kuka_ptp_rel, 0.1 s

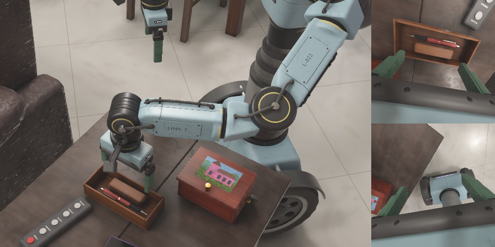R joints 78 1 -75 84 -104 103 -100, 417 65 240, 0 0 -100, 0 -100 0, 110. L joints 55 41 -53 67 61 -90 -118, 535 369 93, 1 0 -100, 70 -71 0, 110. Torso joints 151. Camera 612 1038 994, -20 -65 -73, -97 24 6

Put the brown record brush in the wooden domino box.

L: PTP_REL {A1 0.61, A2 1.29, A3 0.60, A4 2.29, A5 0.79, A6 -1.90, A7 0.76}
